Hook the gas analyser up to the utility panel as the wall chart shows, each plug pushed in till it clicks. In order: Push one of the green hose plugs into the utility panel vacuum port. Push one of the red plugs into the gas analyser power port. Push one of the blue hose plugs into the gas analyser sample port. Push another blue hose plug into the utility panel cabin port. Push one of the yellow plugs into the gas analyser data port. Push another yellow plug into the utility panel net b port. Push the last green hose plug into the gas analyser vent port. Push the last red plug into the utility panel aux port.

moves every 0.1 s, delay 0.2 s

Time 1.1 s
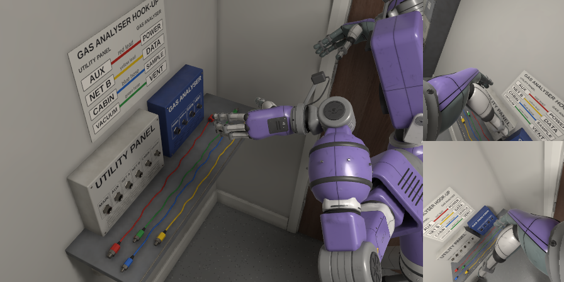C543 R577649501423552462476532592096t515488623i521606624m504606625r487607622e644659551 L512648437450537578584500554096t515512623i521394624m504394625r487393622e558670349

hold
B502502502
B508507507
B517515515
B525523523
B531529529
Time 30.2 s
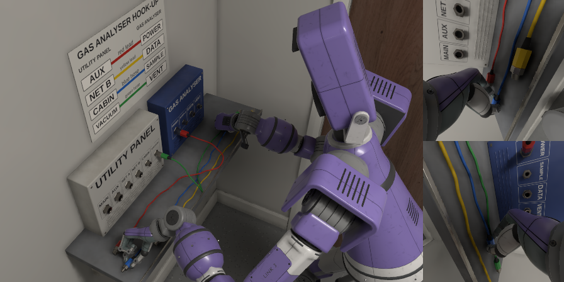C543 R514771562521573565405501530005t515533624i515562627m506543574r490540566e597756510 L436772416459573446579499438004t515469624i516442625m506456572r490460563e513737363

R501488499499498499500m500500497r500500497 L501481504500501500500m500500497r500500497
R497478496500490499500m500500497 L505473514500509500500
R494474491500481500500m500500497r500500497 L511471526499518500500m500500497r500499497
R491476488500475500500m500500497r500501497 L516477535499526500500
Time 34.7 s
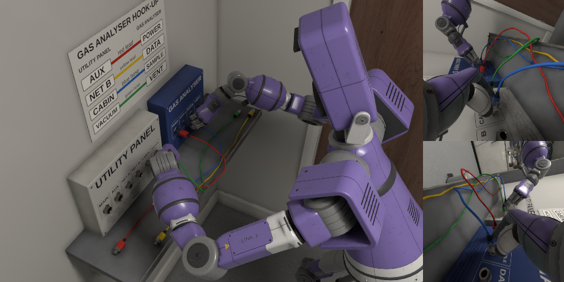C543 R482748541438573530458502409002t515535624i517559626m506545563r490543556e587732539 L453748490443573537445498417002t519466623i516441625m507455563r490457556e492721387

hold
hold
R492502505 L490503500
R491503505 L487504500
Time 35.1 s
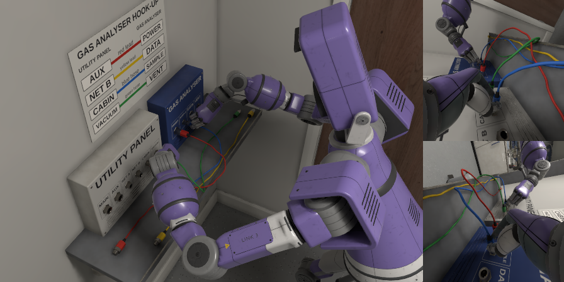C543 R482748541438573529460502409002t515535624i517559626m506545563r490543555e586732539 L453748490443573537445498417002t519466623i516441625m507455562r490457556e492721387

R490503505 L486504500
R489503506 L485503501t499470486i507534482
R489503507 L485503502
R490503506 L485503502t499470485i507535481
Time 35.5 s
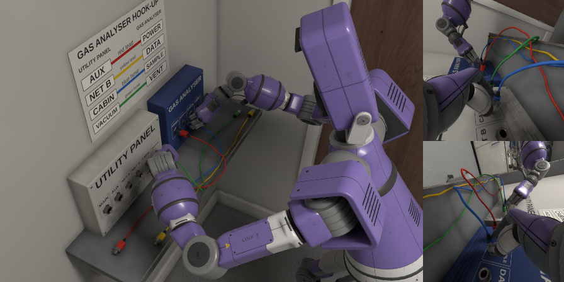C543 R481748541438573529460502409002t516535624i517559626m506545563r490543555e586732539 L452748490443573537444499417002t520464623i516440625m507455562r490457556e492721387

R490502506 L488503502
R489502506 L488503503
hold
L489503503
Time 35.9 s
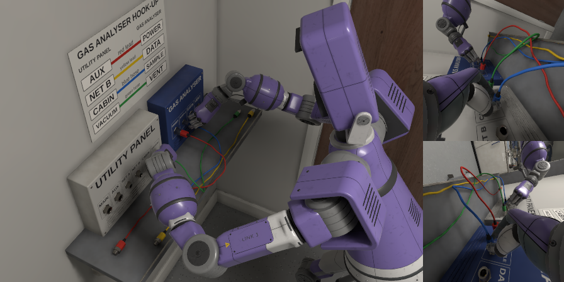C543 R480748542438573529460502408002t517535624i517559626m506545563r490543555e585731539 L451748490443573537444499417002t520464623i516440625m507455562r490457556e492721388

R493502504 L494502502
R496501501 L499502501
R497501501 L499502501
hold
hold
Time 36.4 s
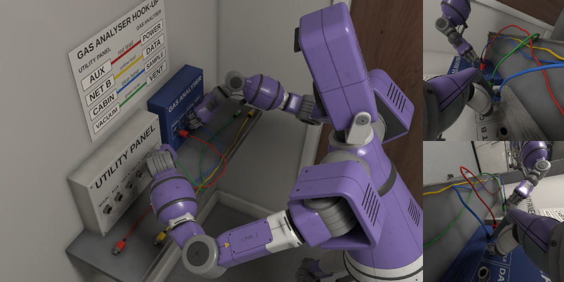C543 R480748542438573529459502409002t518535624i517559626m506545563r490543555e585731539 L451748490442573537445498417002t520465623i516441625m507455562r490457556e492721387

hold
R497500501t501518493i503480492 L498501501t500483494i503519493
R499500500t501500500i500499500 L499500501t501500500i500501500
Rt500499500i500501500 Lt500501500i500499500
R500499500t500499500i499502500 L500499500t500501500i500498500
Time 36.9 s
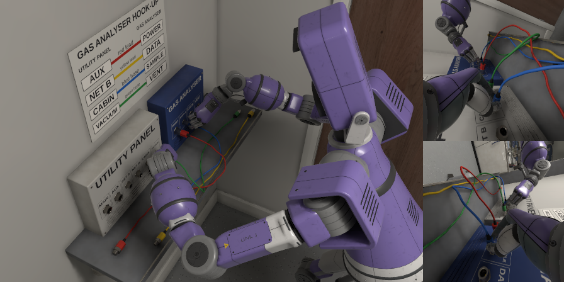C543 R480748541438573529459502409003t517535624i517560626m506545563r490543555e586731539 L451748490442573536445498416002t519465623i516440625m507455562r490457556e492721387

R504494498t499499500i499502500 L503494498t499501500i500498500
R510486495t499498500i499502500 L509487495t500502500i500498500
R520478492t499494499i499506499m500500503r500498504 L517480489t498506500i500495500m500501504r500501504
R532475490500501500500t499494500m500499504r500497506 L523476482500499500500t497505500r500502506
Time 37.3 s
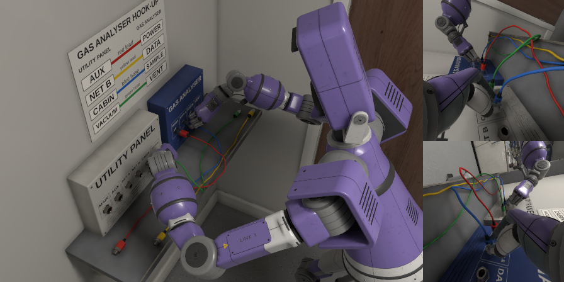C543 R481746541438573529459502409007t517532624i516562626m506545563r490543555e587731539 L452747490442573536445498416007t520468624i516438626m507455562r490457556e492720387

R545481491500507500500m500499508r500498508e541501507 L528479474500492500500t496504501m500501508r500503507
R555489493500514500500t499499500e555503504 L531486468500483500500m500500504r500501505
R557498500499522500500t499500500r500500504e559502500 L530494467499477499500r500501504
R551503508499527500500m500500502e554501495 L525498468500473499500t499500500m500500502r500500502
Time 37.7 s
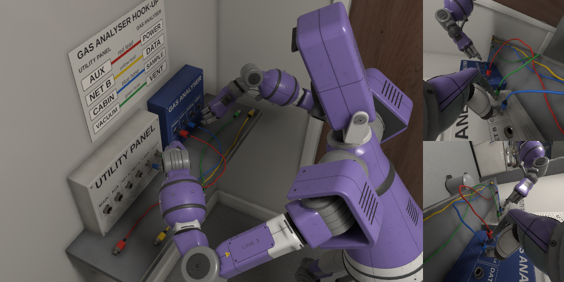C543 R493738538439572532456502410015t516526624i516568625m506544568r490540561e597731542 L460739483440573534449498414013t517473624i516433626m507456567r490459562e493718378

R539508520500530499500m500500502r500500502e540504491 L517502470500471500500
R529510529500531499500m500500502e526507489 L511505470500470500500i499500500
R522512534500530500500m500500502e514512487 L502509471500471500500m500500502
R519512537500531500500 L495512472500470500500
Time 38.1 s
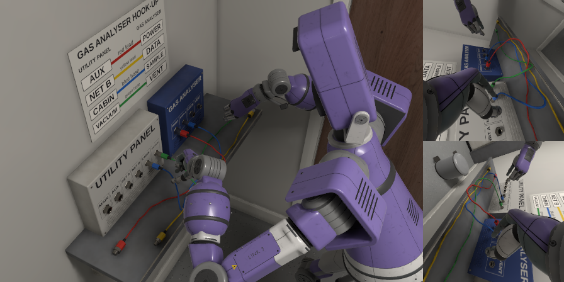C543 R514738541453573551428501431015t515526624i516568625m507543572r490540565e619732541 L470737469433573511482498402014t515474625i516433626m507457571r490460566e497722370

R517512537500531500500 L489514474499471500500m499500502
R517512537500531500500 L486515476499471500500m499500502
R518514539500531499500 L483516476499471500500
R518514540500531499500 L483517475499471499500
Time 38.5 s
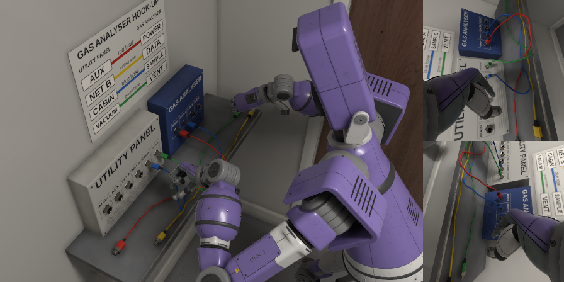C543 R524743558481573566404501472015t515526624i516568625m507543574r490540566e622737536 L468742455434573481527499404014t515474625i515432626m506457573r490460566e500727370

R519515542500531499500 L482518473499470499500
R519517541500529499500 L482521474499471500500
R516521534500524499500 L485525479499475500500e504508508
R511525525500518500500 L489527485499480500500
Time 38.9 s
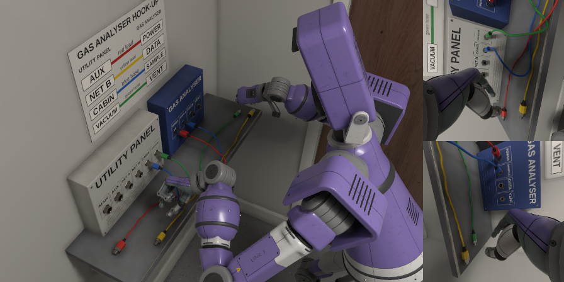C543 R533749574511574567401501514015t515526624i516568625m507543574r490540566e619741532 L462749443448574457563499423014t515474625i515432626m506457574r490460566e503732374

R505524513501510500500 L494524492499488500500
R502520505501504499500 L498519497
R500512500 L499511499
R500506500 L500506500500500500500
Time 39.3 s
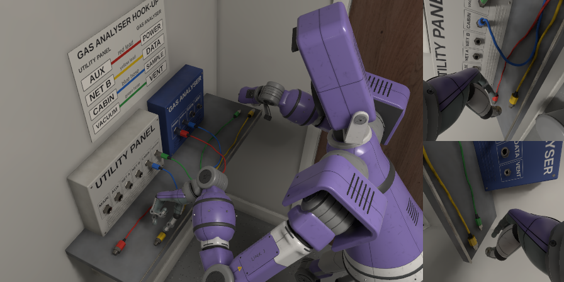C543 R538758583525573563406501535015t515526624i516568625m507543574r490540566e616745528 L459758438460573445580498440014t515474625i515432626m506457574r490460566e505736376

R500502500500500500500 L500502500
hold
R500500500
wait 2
R500507500500499500500 L499507501
R500514500 L499514501500501500500
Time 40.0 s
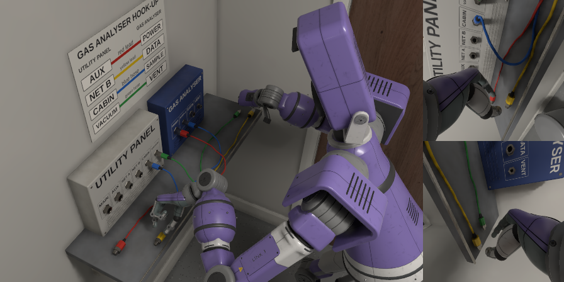C543 R538760583525573563406502535015t515526624i516568625m507543574r490540566e617745527 L459760437460573445580498440014t515474625i515432626m506457574r490460566e506737376

R500519500500499500500 L499519501500502500500
R500518500500499500500 L499518500
R500517500 L500517500
R500514500 L500514500
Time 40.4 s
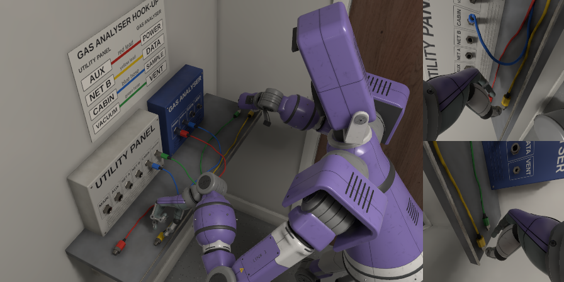C543 R538765583525573564406502534015t515526624i516568625m507543574r490540566e618746526 L458765438460573445579498439014t515474625i515432626m506457574r490460566e507738376

R499511500 L498510501
R498507501 L497507501
R498504501 L498504501
hold
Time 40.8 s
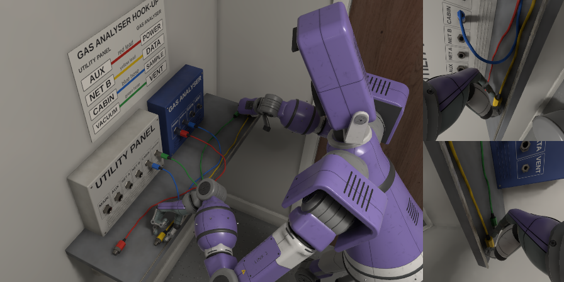C543 R537771583524573564406502534015t515526624i516568625m507543574r490540566e618748524 L458771438459573445579498439014t515474625i515432626m506457574r490460566e509739375

Rt500501500
Rt500505499i500495499m500500499r500500499
Rt500506499i500494499m500500497r500500497 Lt500497500i500505500
Rt501508498i501492498 Lt500495500i501507500
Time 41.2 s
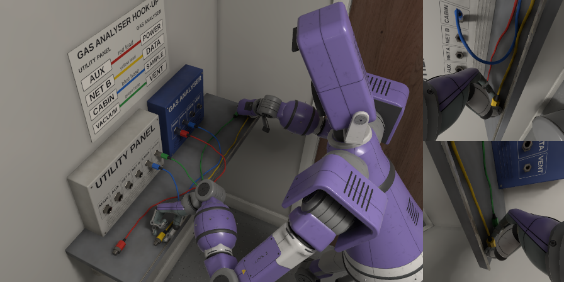C543 R537772583524573564406502534014t515527624i515568625m507543574r490540566e618748524 L457772438459573445579498439014t515474624i515432626m506457574r490460566e509739376

Rt501509498i501492498m500500497r500500497 Lt500495500i501507500
Rt500505499i500496499m500500497r500500497 Lt500495500i501508500
Rt500503500m500500497 Lt500495500i501508500
Rt500504499i501496499m500500497r500500497 L500500500t500496499i501507498
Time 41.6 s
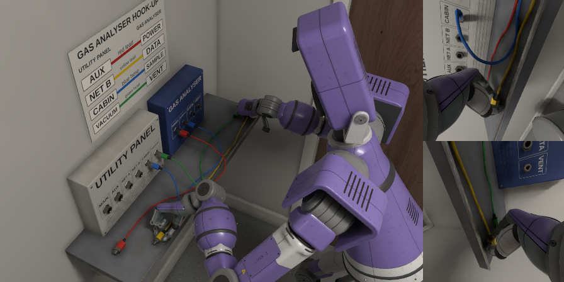C543 R537772583524573564406502534006t516532623i516563624m507543571r490540563e618748524 L457772438459573446579499439008t515470625i515437626m506457574r490460566e509739376

Rt500505499i501495499m500500497 Lt501489496i502512495m500500498r500500498
Rm500500497r500501497 L500500500t502484494i503516493m501500497r500500497
Rt501506499i501494499m500500497r500501497 L500499500t502487496i502511496r500500497
Rm500501498 Lt501491498i501507498m500500497r500500497
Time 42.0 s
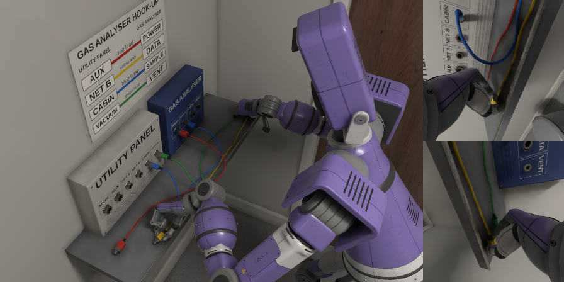C543 R537772583524573564406502534006t515532623i516562624m507543567r490541559e618748524 L457771438459573445579498439006t515470625i516441626m506457574r490460565e509739376

Rt501507498i501493498m500501498r500501498 Lt501492498m500500497r500500497
Rt501508498i501492498m500501499 Lm500500497r500500497
Rm500501499r500501499 Lm500500497r500499497
Rt501508498r500501500
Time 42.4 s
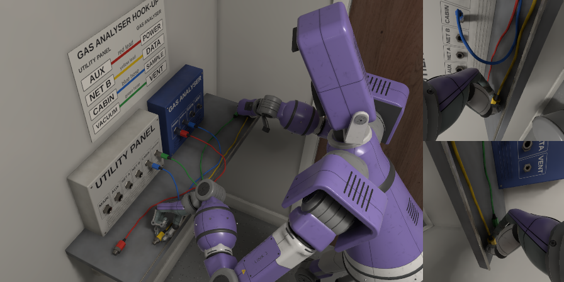C543 R537772583524573564406502534006t515533624i516562624m507544563r490542556e618748524 L457771438459573445579498439006t515469624i516440626m507457569r490460560e509739376

Rt501509498i501491498 Lm500500497r500499498
R500500500t501510497
R500494500i501490497 L500494500
R499485499t501511497i501489497 L500486501m500499498r500499499
R494476495500493500500t501511497 L500478504500507500500
R487471488500483500500i502488497 L500474509500517500500
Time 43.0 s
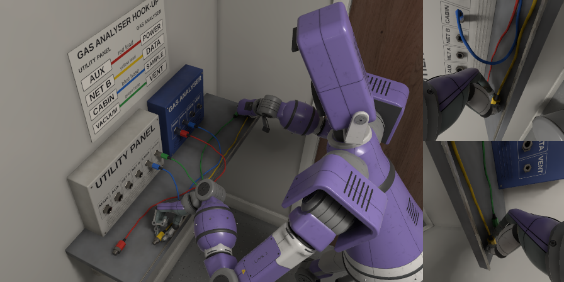C543 R537772583524573564406502534006t515533624i516562625m507545563r490543556e618748524 L457771438459573445579498439006t515469624i516440626m507456566r490459557e509739376

R481474482500475500500t501512496i502488496 L500476513500524500500
R479481479500472500500t501513496i502486495 L500481516500526500500t502490497i501509497
R477488479499471500500t502515495i503485494 L499486518500528500500t502488497i501511496m500500499
R477490480499471500500t502516495 L498488518500528500500t502487496i502513495r500499499
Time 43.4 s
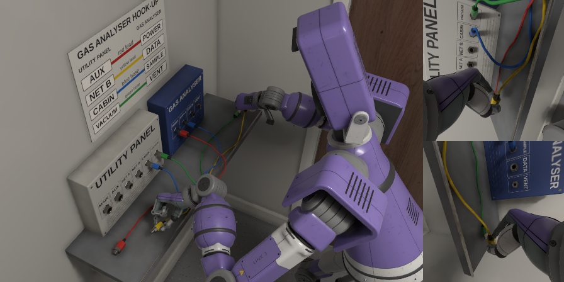C543 R532761579511573568401502514005t515533624i515562625m507545563r490543556e620743529 L457761442449573454565498424006t515469624i516440626m507455564r490458557e506735372

R478490482499470501500 L498490517501529500500t502485495i502514495e493478480
R479491482500470501500 L498491516501528500500t502483495i503515495
R479491483499470500500 L498492516500528499500t502482494i503516494
R479491483499470500500 L498492517500528499500
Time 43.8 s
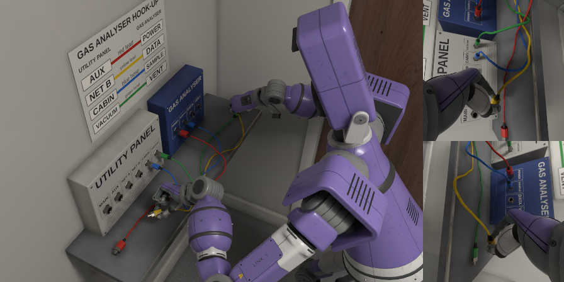C543 R523756572487573567402502479005t515533624i517561625m507545563r490543556e623735537 L456757449437573474536498407006t515469624i516441625m507455563r490457556e503728365

R478490484499470500500 L497491517500529499500i502517494
R476490483499470501500 L496491517500529499500
R473491482499471501500 L495492518500529499500
R470493481499471500500 L494493520501528499500
